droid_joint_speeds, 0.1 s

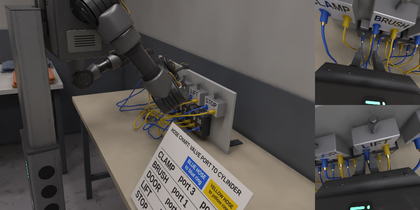R joints 34 16 -68 100 17 -87 57, 556 -74 199, 63 -6 -77, -10 -99 0, 13. L joints 6 -4 3 112 -16 -89 6, 528 222 198, 50 -6 -87, -11 -99 0, 30. Torso joints 945. Base. Camera -258 -1161 687, 48 80 -37, 86 -51 3

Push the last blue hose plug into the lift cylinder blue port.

[-0.03, -0.05, 0.10, -0.11, -0.04, 0.08, -0.06, 1.00, 0.01, 0.00, 0.00, -0.01, 0.00, 0.00, 0.00, 0.73, 0.000, 0.000, 0.000, 0.00]
